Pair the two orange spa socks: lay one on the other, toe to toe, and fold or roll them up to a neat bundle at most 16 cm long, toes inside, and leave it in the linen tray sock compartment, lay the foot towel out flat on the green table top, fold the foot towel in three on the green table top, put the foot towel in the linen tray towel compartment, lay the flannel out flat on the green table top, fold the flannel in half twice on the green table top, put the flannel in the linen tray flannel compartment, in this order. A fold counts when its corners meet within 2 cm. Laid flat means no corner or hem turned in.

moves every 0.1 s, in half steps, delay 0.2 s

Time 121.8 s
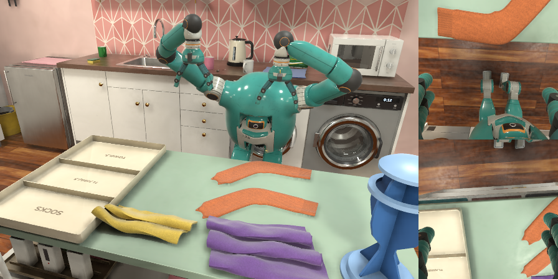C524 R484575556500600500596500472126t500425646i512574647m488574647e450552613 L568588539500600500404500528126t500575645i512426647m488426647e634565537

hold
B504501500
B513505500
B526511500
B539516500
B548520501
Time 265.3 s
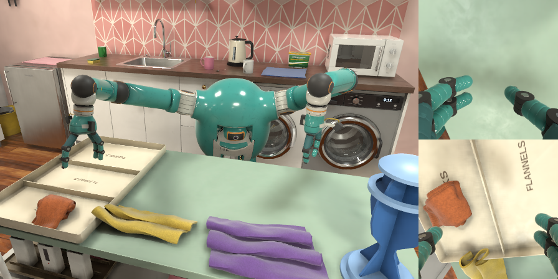C524 R399615469489598482549521585111t500435646i512564647m488564647e409582550 L583611470501600503447503415038t500528645i512473647m488473647e627563527

B509537476
B510536476
B509535477
B508534478
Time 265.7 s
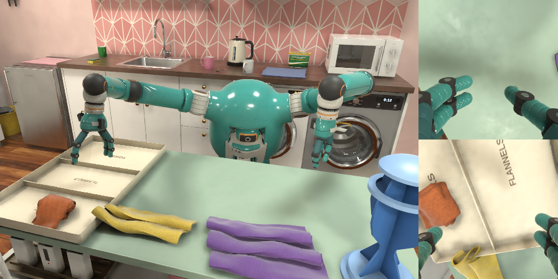C524 R405615475488598483555521581111t500435646i512564647m488564647e421582555 L589611462501600503441503420038t500528645i512473647m488473647e637563516

B508532480
B508531481
B507529482
B506526483
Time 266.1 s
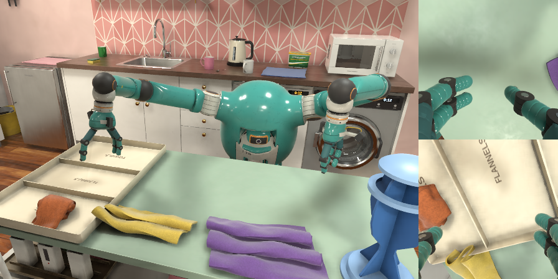C524 R410615479487598484560521577111t500435646i512564647m488564647e432582558 L593611454501600503435503424038t500528645i512473647m488473647e645563505

B505523484
B505521486
B505519488
B504516490
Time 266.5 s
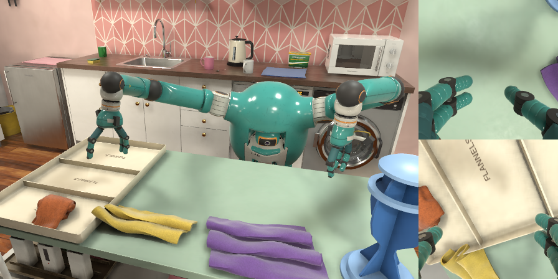C524 R415615482486598485564521574111t500435646i512564647m488564647e441582560 L596611448501600503431503427038t500528645i512473647m488473647e650563496

B503513491
B502510493
B502508495
B501505498
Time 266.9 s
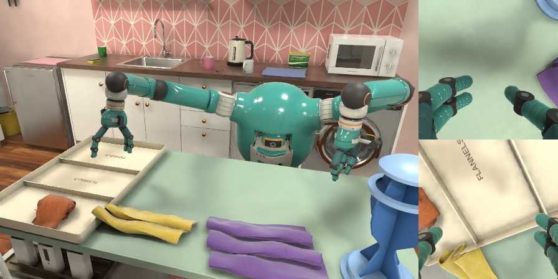C524 R417615484485598485566521572111t500435646i512564647m488564647e446582561 L598612444501600503429503429038t500528645i512473647m488473647e653563490

hold
hold
hold
hold
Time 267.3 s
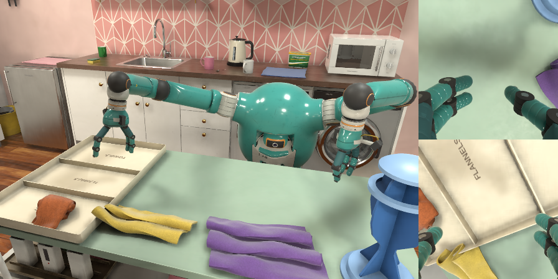C524 R419615485485598486567521571111t500435646i512564647m488564647e448582561 L598612443501600503429503430038t500528645i512473647m488473647e654563488

hold
R511500496500498500500t500501500i500499500m500499500 L496500498500498500500
R521500493501496498500t500505501i500496501m500496501 L491500496500496500500
R532500489503496499500t500503500i500497500m500497500 L487502494500494500500
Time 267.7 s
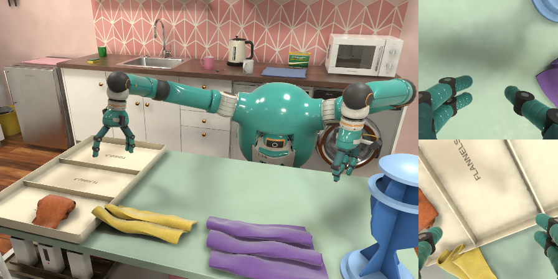C524 R418615485485598485567521571111t500435646i512564647m488564647e448582561 L598611443501600503429503430038t500528645i512473647m488473647e654563488

R542500483503494499500t500506501i500495501m500495501 L486504493500494500500
R553500479504492497500t500500499i500498499m500498499 L481506493500492500500
R561500474504490497500t500501499i500496499m500496499 L477506493500490500500t500499500i500501500m500501500
R569500469505488498500t500501499m500497499 L472506489500488500500
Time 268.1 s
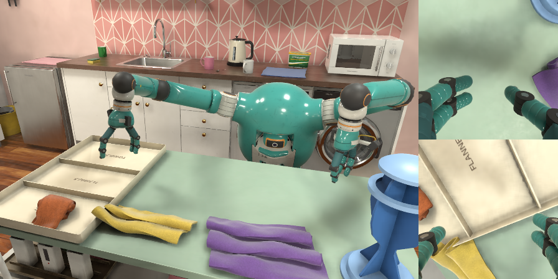C524 R425615482486598486565520574104t500440646i512560647m488560647e448581560 L596612442501600503431503427038t500528645i512473647m488473647e652563488

R575500465506488496500t500507500i500495500m500495500 L470510488500486500500
R577502464506488496500t500509500i500494500m500494500 L471512486498486499500
R577504464504486495500t500507500i500494500m500494500 L473512487498486499500t500499500i500501500m500501500
R577502466504486495500t500507500i500494500m500494500 L475512488499486502500
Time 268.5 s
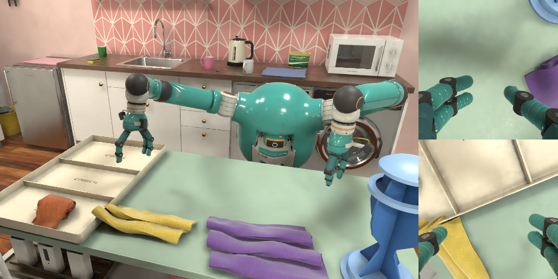C524 R440615476489599489559515579096t500442646i512555646m488556646e451581554 L590613440501600503438503422036t500527645i512474647m488474647e646564486

R577502466506488496500t500507500i500494500m500494500e527490458 L476514486499486502500
R577502464506488496500t500507500i500494500m500494500 L476514486500486500500
R576502464504488495500t500506500i500494500m500494500 L474514485500486500500t500499500i500501500m500501500
R577504460504486495500t500506500i500495500m500495500 L476514486500486500500
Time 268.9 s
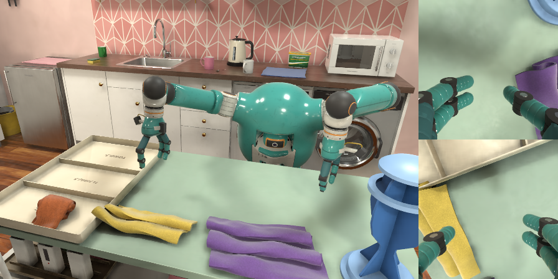C524 R457615469493599492551510585079t500452646i512548646m488548646e456580545 L585616436501600502447502415035t500527645i512475647m488475647e640565484

R578504458504486497500t500506500i500491500m500491500 L478514487498486499500
R578508458504488497500t500504500i500495500m500495500 L478518487498486499500
R577514457506488496500t500505500i500492500m500492500 L478518485500486500500t500499500m500501500
R572518457506486496500t500505500i500495500m500495500 L479518488500486500500
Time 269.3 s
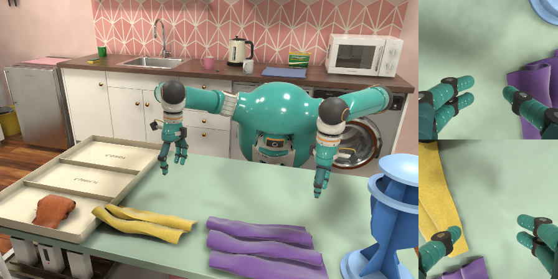C524 R474616461496600495542506590064t500460646i512541646m488541646e464580534 L579619433501600503456503410033t500526645i512475647m488475647e633567483

R569520458504488497500t500508500i500492500m500492500 L481520489498486499500
R562520464504488497500t500505500i500495500m500495500 L482520491497486501500
R552522467504490497500t500505500i500495500m500495500 L482520491499488502500
R540526473504492497500t500505500i500495500m500495500 L487518491500492500500i500501500
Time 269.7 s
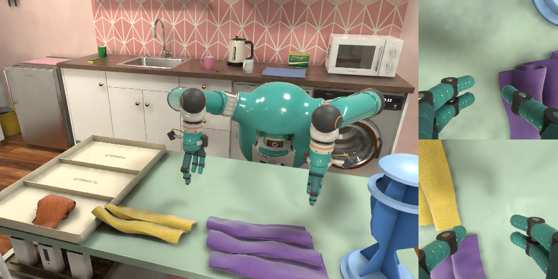C524 R490620452498600499534501594050t500466646i512533646m488533646e476581523 L575623431501600502466503406032t500525645i512476647m488476647e627570482

R528530478503492499500t500505500i500495500 L488514492500494500500
R520528486501494498500t500505500i500495500m500495500 L492510494500494500500
R514520489501496498500t500504499i500498500m500498500 L495506496500494500500
R508512493t500510497i500493499m500493499
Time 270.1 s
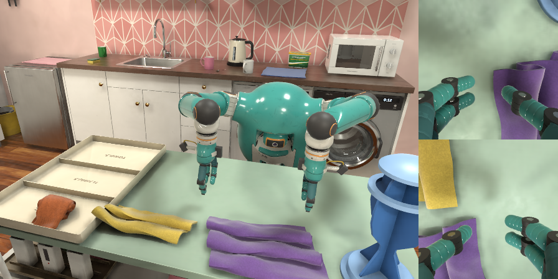C524 R499625446500600502527498596038t500472646i512527646m488527646e486584516 L572627429501600502473502404032t500525645i512476647m488476647e623573481

Rt500503499i500499500m500499500 L500502500
Rt500506499i500495499m500495499
Rt500495502i500502501m500501501 L500500500
hold
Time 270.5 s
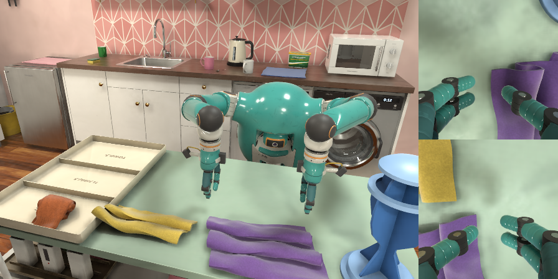C524 R502628444501600503525497597025t500480644i512522646m488522646e488585515 L571628428500600502475502403031t500525645i512476646m488476647e622574481

Rt500495501
R502502496i500501500 L497502496
R503506488497500501500 L491508491
R507512477495502502500t500501500i500499500m500499500 L485516486500502500500
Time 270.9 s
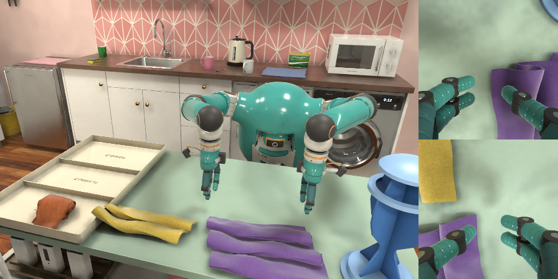C524 R501628444501600503525497597030t500476646i512523647m488523647e488585515 L571628428500600502475502403031t500525645i512476646m488476647e622574481

R510520467492504503500 L479522479
R513526464492504503500t500502500i500498500m500498500 L476526477497502501500t500498500i500502500m500502500
R512530466492504503500t500505499i500495499m500495499 L477530480t500499500i500501500m500501500
R510532471492502503500t500501500i500499500m500499500 L483532485
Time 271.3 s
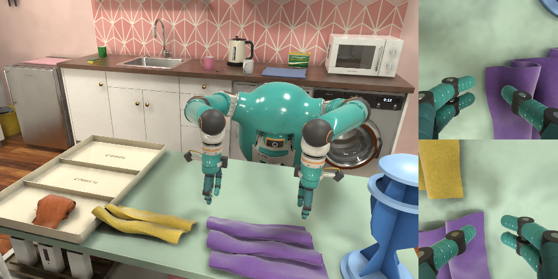C524 R503631440500600499527501596030t500476645i512523647m488523647e491587513 L568631425500600502474502403031t500525645i512476646m488476647e616578480

R507534477 L488536492
R504536482 L491538496
R502538487m500501500 L494540499
R502536492 L495534502500502500500
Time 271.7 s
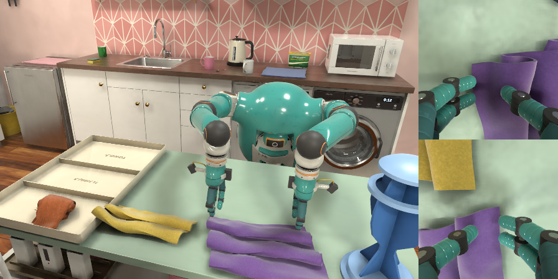C524 R505638433498600494528506596025t500478645i512521646m488520647e497590510 L564638422500600501474501404029t500524645i512478646m488477647e609584480

R502528496 L499526502
R501518498 L500518500
R501514498 L500516500t500502501
Rt500499501m500501500
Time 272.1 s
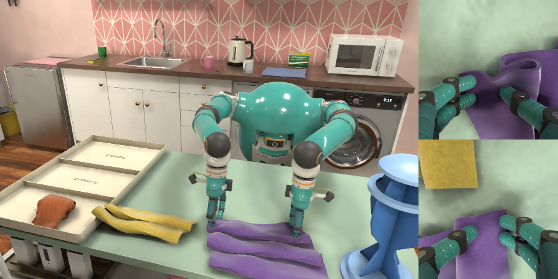C524 R505644432498600494528506596026t500478645i512521647m488521647e499594509 L563644422500600501473501404028t500523645i512478646m488477647e610587480

Rt500498501
Lt500503502
L500514500498500499500
R500512500500500500500t500497501 L501514503490500502500t500504502
Rt500501500i500498499m500499500 L501514503489500504500t500499500i500502499m500502499
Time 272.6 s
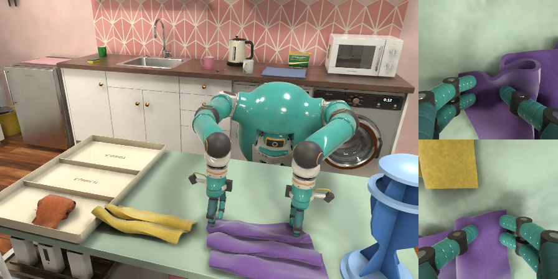C524 R505645432498600493528507596026t500479645i512521647m488521646e499594509 L563644422500600500473500404028t500522645i512477646m488477647e610587479

R501512498500500500500t500508498i500493498m500494499 L501512503t500492498i500508498m500508498
Rt500515495i500488496m500489497 Lt500485495i500512497m500512497
Rt500516494i500488496m500488496 Lt500485495i500511497m500511497
Rt500517493i500487496m500487496 L502510501t500484494i500513496m500513496
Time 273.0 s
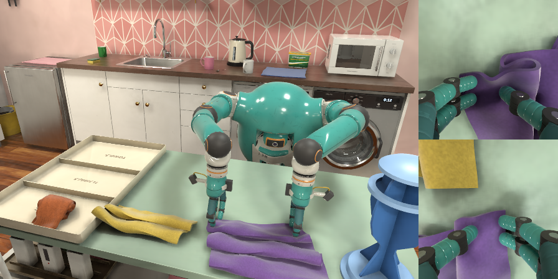C524 R505645431498600492529508595022t500480644i512519646m488520646e497594510 L563645422498600493473492404024t500521644i512480646m488480646e617583479

Rt500512495 Lt500491497i500508498m500508498
Rt500507498i500493498m500495499 L502506501t500498501i500502500m500503500
Rt500504500i500497500m500497500 Lt500504503i500498502m500500501
Rt500505499i500497499m500496499 L503504499t500504503i500497502m500499501
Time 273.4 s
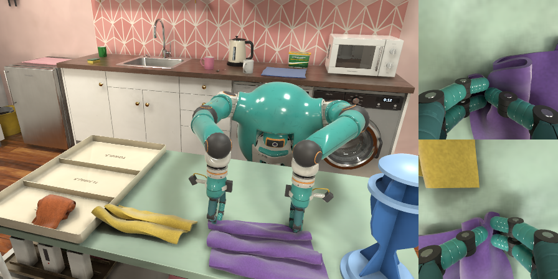C524 R505645431498600492529508595002t500491641i512509643m488510643e497594510 L563646422498600493473493404000t500504639i512494642m488492643e617583479

R501510503i500496499m500496499 Lt500507504i500495503m500497502
Rt500512495i500491497m500491497 Lt500507504i500495503m500495503
Rt500513494i500490496m500490496 L502506501t500503502i500498501m500498501
Rm500490496 Lt500497500i500502500m500502500
Ri500492497 Lt500498500
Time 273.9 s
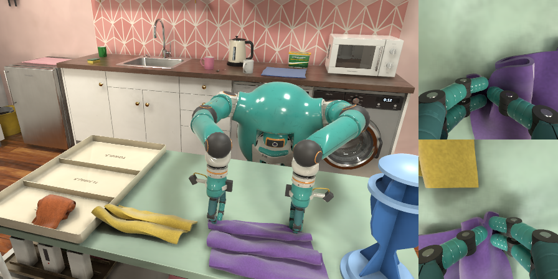C524 R505645431498600492529508595001t500491642i512508644m488510644e496594510 L563645422498600494473493404000t500508642i512491644m488491644e617583479

Rt500515493i500490496m500489495 Lt500496499i500503499m500503499
R499512502t500517491i500488495m500487494 Lt500491497i500507498m500507498
Rt500518491m500486494 Lt500488495i500508497m500509497
Ri500488495 L502508501t500484491i500512494m500514494
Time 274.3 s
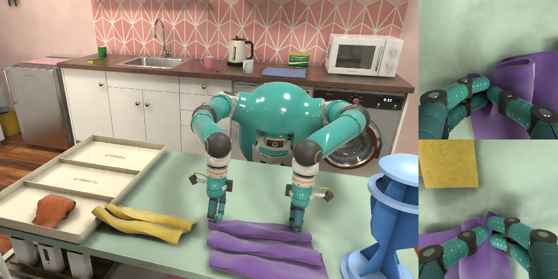C524 R505645431498600492529508595000t500491642i512507643m488509644e496594510 L564645422498600493473493404000t500506642i512494644m488492644e617583479

Rm500486494 Lt500484491i500512495m500515494
Rt500518490i500487494 Li500512495m500512495
R499514502 Lm500512495
Lt500488493i500512495
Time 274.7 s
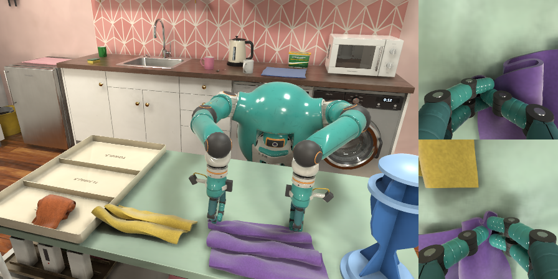C524 R505645431498600492529509595000t500492642i512506644m488508644e496594510 L564646423498600494473493404000t500498639i512499642m488499642e618583479

Lm500509496
Li500512494
Lt500487492
Li500512494m500508496
Lm500508496
R500510504 L501500498i500513494
R501502507 L500492500t500487492
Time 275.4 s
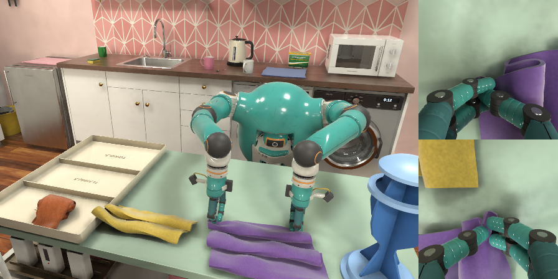C524 R505645431498600492529509595000t500492642i512506644m488508644e496594510 L564646423498600494473493404000t500497640i512500643m488503641e618583478

R502490510500500500500t500518491m500487494 L500482504497500501500
R504474515497500501500 L503470508495500502500i500513493m500506497
R505460518i500487494m500490495 L504462511495500502500t500487492i500514493m500506497
R506458519497500501500t500514492i500485493m500492497 L504460511495500502500m500506497e515466510
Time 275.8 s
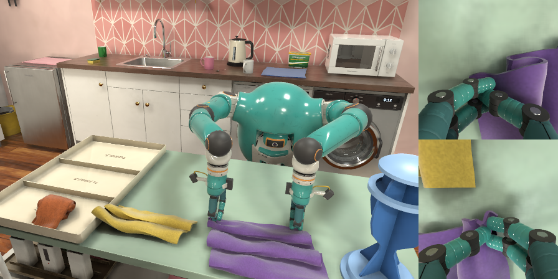C524 R506643433497600491529509595000t500496641i512506644m488502642e494593511 L564644423498600493473492404000t500496640i512500643m488506640e619581479

R508462520496500500500i500485493e473472518 L504462511m500506497
R506462521496500500500t500509495i500491496m500492497 L504460511497500501500m500506497
R503462517497500501500t500510495 L501462512495500502500t500488492
R503472512497500501500t500492507i500506506m500505505 L500472509t500490494i500512495m500504499
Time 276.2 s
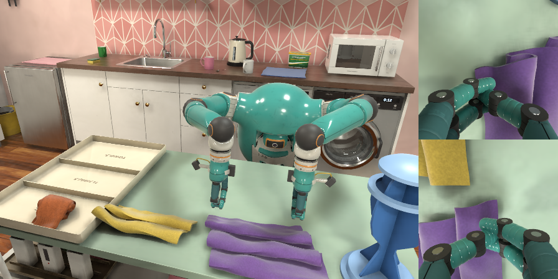C524 R507635437497599488528512595000t500503638i512497641m488499641e488588514 L565635426497599489473489404000t500496640i512500644m488507640e623575481

R503484508t500491506i500509506m500507504 L501484503t500492495i500510495m500502499
R501494503t500502500i500501502m500497500 L500494500500500500500t500496498i500507497m500499501
Rt500513492i500490495m500487494 Lt500502501i500502500m500495503
Rt500515490i500487493m500485492 Lt500503502i500501500m500494503
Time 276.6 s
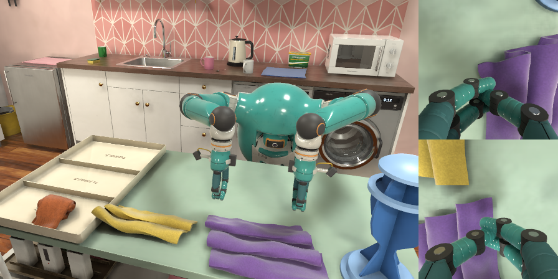C524 R508629439496599486528514595000t500501641i512499644m488502644e485584517 L565630427496599487473486405000t500496641i512500644m488507641e625571482

Rt500515490 Lt500504502i500500501m500494503
Rt500513492i500491495m500489494 Lt500503502i500501500
Rt500512493i500493496 Lt500501501i500502499m500496502
Rt500510494i500494497m500491496 Lt500502501i500501499m500495502
Rt500507496i500496498m500493497 Lt500503502m500494503
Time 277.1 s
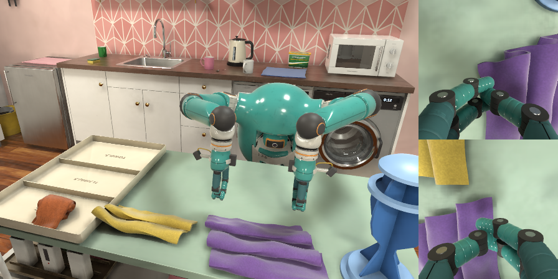C524 R508629439496599487528514595000t500504640i512494642m488498643e485584517 L565630427496599487473486405000t500498642i512499646m488505643e625571482

Rt500503499i500499500m500496499 Lt500502501m500495502
Rt500498502i500504502m500500501 Lt500501500i500503499m500496502
Rt500493503i500507503m500504502 Lt500502501i500502499
Rt500492504i500508504m500505502 Lt500500501i500503499m500497502
Rm500504502 Lt500499499i500504498m500498501
Rt500500501i500502501m500498500 Lt500503502i500501500m500495503
Rt500498501i500503501m500499500 Lt500506503i500499501m500493504
Rt500493503i500507502m500503501 Lt500503502i500501500m500495503
Ri500507503 Lt500507503i500498501m500492504
Rt500495502i500504502m500502500 Lm500492503
Rt500499500i500501501m500498499
Rt500501500m500497499
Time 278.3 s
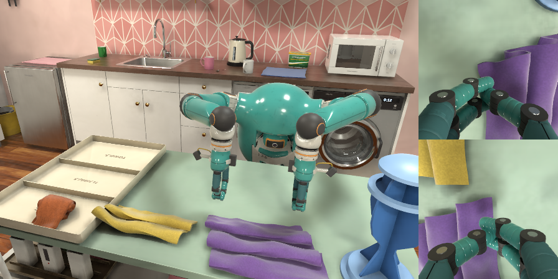C524 R508629439496599487528514595000t500502642i512498644m488501645e485584517 L565630427496599487473486405000t500499643i512498646m488503644e625571482

Rt500502499i500499499m500496498
Rt500499500i500502500m500498499 Lt500505502i500499500m500494502
Rt500496502i500504502m500501501 Lm500495502
Rt500502499i500499500m500497498 Lt500503502i500501500m500496502
Rt500503499m500496498 Lt500499500i500503498m500499501
Rt500500501i500501500m500498499 Lt500501501i500502499m500498502
Rt500499501i500502501m500499500 Lt500507503i500497501m500493503
Rt500496502i500505502m500502501 Lm500493503
Rt500493503i500506503m500503502
Ri500506503 Lt500506502i500499500m500494502
Rt500494503m500502501 Lt500505502m500495502
Rt500493503i500506503m500503501 Lt500502501i500502499m500497501
Lt500497499i500505498m500501500
Lt500498499
Lt500501500i500502499m500498501
Ri500506502 Lt500505502i500499500m500494502
Rt500494503 Lt500503502i500500499m500496502
Rm500502501 Lt500498499i500504498m500499500
Rt500496502i500505502m500501500 Lt500496498i500506497m500501499
Ri500504502 Lt500498499i500504498m500500501
Lt500497498i500505497m500501500
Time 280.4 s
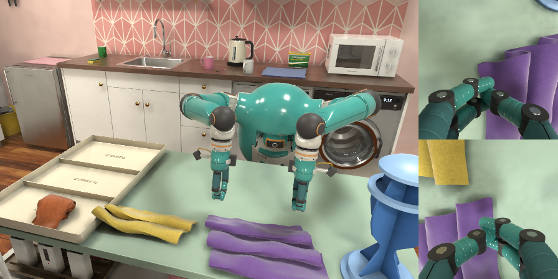C524 R508629439496599487528514595000t500502642i512497644m488500645e485584517 L565630427496599487473486405000t500498642i512499645m488504643e625571482

Rt500497501i500503501m500501500 Lt500498499i500505498m500500501
Lt500499500i500503499m500498501
Rt500499501i500502501m500499500
Rt500503499i500499500m500495498 Lt500502501i500501500m500496502
Rt500502499m500496498 Lt500505503i500498501m500494503
Rt500495502i500505502m500502501 Lt500506503m500493503
Rt500493503i500506502m500503501 Lt500507503i500497501m500493503
Rt500497501i500504501m500501500 Lm500493503
R498500499t500496502i500504502e500492500 L498500499m500493503e500490500
R498502495497500501500t500492503i500508503m500505501 L496500494497500501500t500510503i500495501m500490503
R497504488495500502500t500486504i500513503m500510502 L492502489494500504500t500513503i500492501m500487503
R494514481494500504500t500478504i500519503m500516502 L492512485492498503500t500518503i500483501m500481503
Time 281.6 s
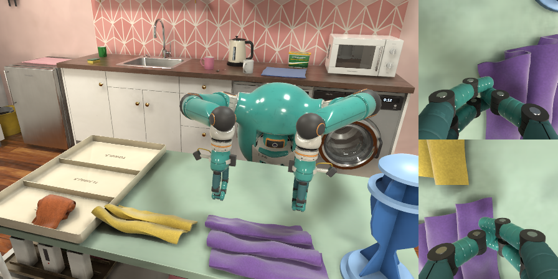C524 R508629439496599487528514595000t500502642i512497643m488500645e485584517 L565630427496599487473486405000t500499643i512498646m488502644e625570482

R492508476489498504500t500485504i500515503m500511502 L487510480489498504500t500513504i500490502m500487503
R494512477487498505500t500478505i500518504m500517502 L487514480488498503500t500518503i500486501m500483502
R494514477487500505500t500492502i500509502m500506501 L488516483487498505500t500507501i500496500m500494501
R494516477487500505500t500488500i500513500m500512500 L490516484487498505500t500512500i500489500m500488500
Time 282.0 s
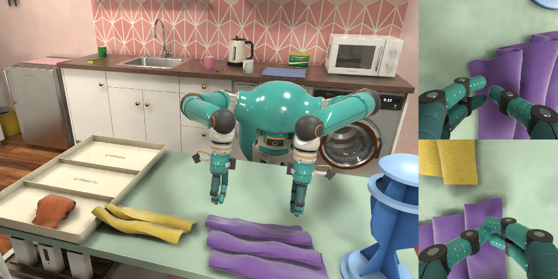C524 R507631435494598481527519594003t500489644i512508645m488511646e485584516 L563631424494598481475480405007t500512645i512487647m488489646e624570482

R495518482487498505500t500484500i500519500m500517500 L492516485488498505500t500517500i500483500m500483500
R495520487487498505500t500483500i500518500m500517500 L493518488488498505500t500517500i500483500m500483500
R495520491489500504500 L495520491489498504500m500488500
R498520495493500501500 L498522495492500503500
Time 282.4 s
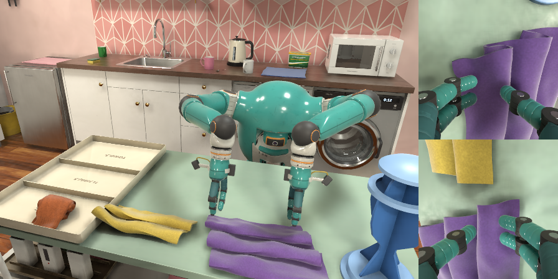C524 R505634430491596472526530592033t500474646i512524646m488525647e484586517 L560635420491596472477470407034t500526646i512475647m488476647e624571481

R498522495 L499522497
R498524495 L499522497
R499520497 L499518497
R500514500 L501514498
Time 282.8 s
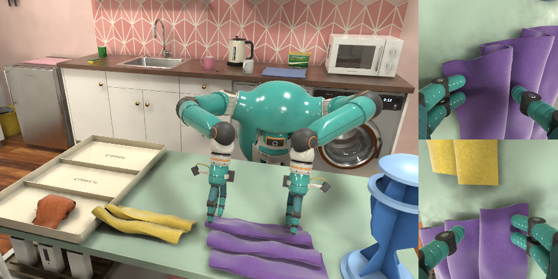C524 R505639429490594466525535590055t500463646i512535646m488535647e481589517 L560639418490594466478465409056t500537646i512464647m488464647e626572481

R500508500m500501500 L500508500
hold
Ri500502501 L501504498i500499500
R500506500m500503501
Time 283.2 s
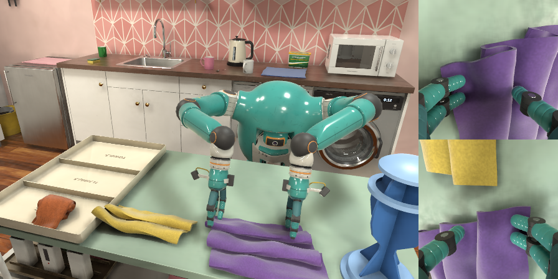C524 R505641428490594466525535590055t500463646i512535646m488535646e482590517 L560642418490593466478465409056t500537646i512465647m488464647e625574480

Ri500503501 Li500498500
R499506502 L500504500
R502506505 L503504504
R504506511i500504501m500502500 L505502509m500499500
R505504513i500503500 L505502513i500497500
R504504520 L506502516m500498500
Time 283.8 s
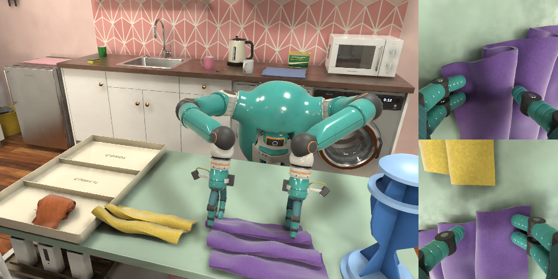C524 R505642429490594466525535590056t500463646i512535647m488536647e481590517 L560642418490594466478465409055t500537646i512465646m488465647e626574480

R506504525i500503500m500503500 L508504520
R507504528 L509504522501502498500i500496501m500497500
R507504528503502499500 L507504526
R506504529505502498500 L508504524505502498500
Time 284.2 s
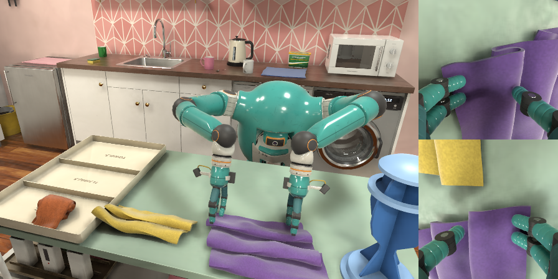C524 R506642433490594466525535590056t500463646i512536647m488536647e478589519 L561642422490593466478465409055t500537646i512465646m488465646e629572481

R507506528511500496500 L507506521511502496500i500495501m500497500
R507506528515500496500 L506508521513502495500m500497500
R506508529515500496500 L505508522513502495500
R507508528515500496500 L506508525514502494500
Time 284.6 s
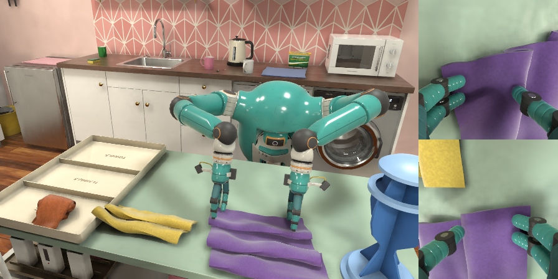C524 R507642439491595471526530592057t500463646i512536647m488537647e475589521 L563642427491595471475470408056t500537646i512465646m488464646e631570481

R507508528516500494500m500502500 L508508524516500494500
R509510527516500494500 L508510524515502496500i500495501
R507508526513502495500 L506510523513502495500m500498501
R508508529513502495500 L506510523514502494500
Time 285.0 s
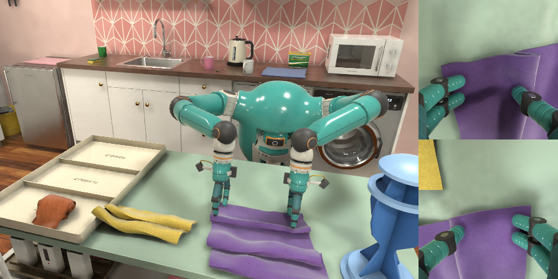C524 R509643446495598481527519594057t500463646i512536647m488537646e475589521 L564643432494598481474480405056t500537646i512464647m488463646e630571481

R507508528515500496500 L507510521513502495500
R506508523513500495500 L507510521512500497500
R508508520511500496500 L507510517511500496500i500495500
R505506518508500497500m500501501 L505508513508502497500
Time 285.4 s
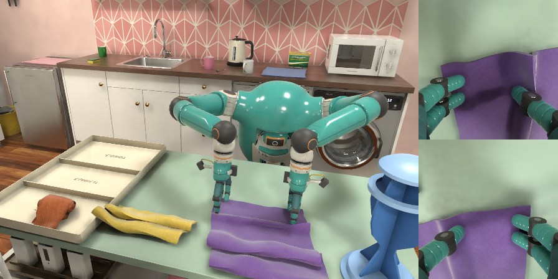C524 R510644451498600491528509596057t500463646i512536647m488537646e475589521 L566644437497600491472490404056t500537646i512464647m488464647e630572480

R503506512507500499500 L504508511506502496500
R501506507
L501506503
R501504503 Li500497501
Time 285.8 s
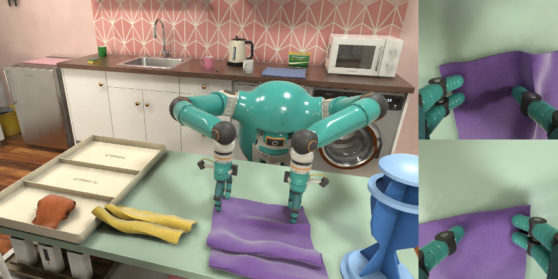C524 R511645454499600497529503596056t500463646i512536646m488536647e475590521 L567645440499600497471497404057t500537646i512462646m488464647e630573480

hold
Li500498501
R500506500503500499500 L502506501503500499500
R502508501508500497500 L499508502508500497500m500499501
R502508501511500496500 L500508500508500497500m500499500
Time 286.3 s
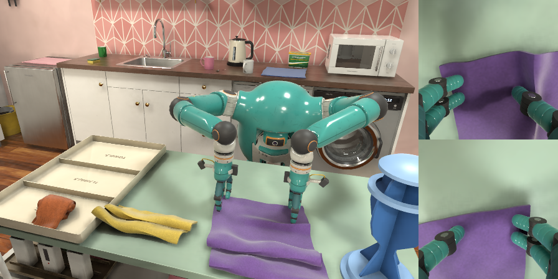C524 R512645455499600497529503596056t500463646i512536647m488536647e475590521 L567645440499600497471497404057t500537646i512463647m488463647e630573480

Li500498501
R500506500t500504499i500498500m500497499 L500506500502500501500t500499500i500501500m500501500
R500506496t500514497i500490498m500489498 L499506497t500489498i500509499m500509499
R497506492t500523494i500482496m500482496 L496506494t500478495i500517497m500517497
